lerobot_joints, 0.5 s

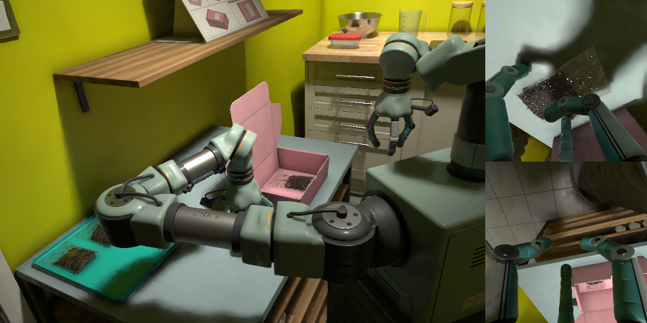R joints 104 35 -73 118 -117 133 129, 384 -139 943, 0 1 -100, 1 100 1, 47, tips 0 -32 146, 27 16 146, -27 16 146. L joints 94 62 -85 132 -123 117 67, 365 277 815, 0 0 -100, 81 59 0, 86, tips 0 -21 113, 56 -33 147, -57 -33 146. Torso joints 184. Base. Camera -357 476 1413, 85 -24 -48, -32 -94 -8
{"right_j1.pos": 104.2, "right_j2.pos": 35.3, "right_j3.pos": -73.2, "right_j4.pos": 118.5, "right_j5.pos": -116.6, "right_j6.pos": 133.3, "right_j7.pos": 129.2, "right_grip.pos": 33, "right_thumb_x.pos": 0.0, "right_thumb_y.pos": -31.7, "right_thumb_z.pos": 146.2, "right_index_x.pos": 26.7, "right_index_y.pos": 15.6, "right_index_z.pos": 146.1, "right_middle_x.pos": -27.5, "right_middle_y.pos": 15.8, "right_middle_z.pos": 146.4, "left_j1.pos": 93.9, "left_j2.pos": 62.0, "left_j3.pos": -85.3, "left_j4.pos": 131.6, "left_j5.pos": -122.7, "left_j6.pos": 116.6, "left_j7.pos": 67.2, "left_grip.pos": 60, "left_thumb_x.pos": 0.0, "left_thumb_y.pos": -21.1, "left_thumb_z.pos": 112.5, "left_index_x.pos": 56.4, "left_index_y.pos": -33.0, "left_index_z.pos": 146.8, "left_middle_x.pos": -57.0, "left_middle_y.pos": -33.0, "left_middle_z.pos": 146.3, "t1.pos": 184.4, "forward.pos": 0.0, "left.pos": 0.0, "turn_left.pos": 0.0}

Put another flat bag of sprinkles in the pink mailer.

{"right_j1.pos": 104.2, "right_j2.pos": 35.3, "right_j3.pos": -73.3, "right_j4.pos": 118.4, "right_j5.pos": -116.6, "right_j6.pos": 133.3, "right_j7.pos": 129.2, "right_grip.pos": 33, "right_thumb_x.pos": 0.0, "right_thumb_y.pos": -32.2, "right_thumb_z.pos": 145.8, "right_index_x.pos": 26.7, "right_index_y.pos": 15.6, "right_index_z.pos": 145.9, "right_middle_x.pos": -27.6, "right_middle_y.pos": 15.7, "right_middle_z.pos": 146.3, "left_j1.pos": 93.5, "left_j2.pos": 61.8, "left_j3.pos": -85.4, "left_j4.pos": 131.4, "left_j5.pos": -122.9, "left_j6.pos": 116.3, "left_j7.pos": 67.4, "left_grip.pos": 59, "left_thumb_x.pos": 0.0, "left_thumb_y.pos": -21.0, "left_thumb_z.pos": 109.4, "left_index_x.pos": 55.9, "left_index_y.pos": -31.0, "left_index_z.pos": 146.6, "left_middle_x.pos": -56.3, "left_middle_y.pos": -32.4, "left_middle_z.pos": 146.8, "t1.pos": 184.3, "forward.pos": 0.0, "left.pos": 0.1, "turn_left.pos": 0.0}
